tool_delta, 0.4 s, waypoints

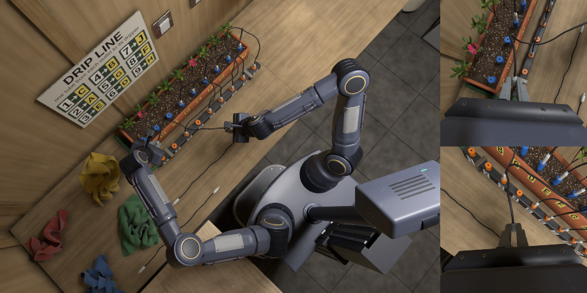R 37 1162 323, -47 86 22, 1 -24 97, 11. L -245 1116 244, 11 88 46, 89 12 -44, 11. Base. Camera 1307, 0 98 21, 100 0 0

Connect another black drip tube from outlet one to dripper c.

R551464517490537537489 L553472527505543481489 B500500500
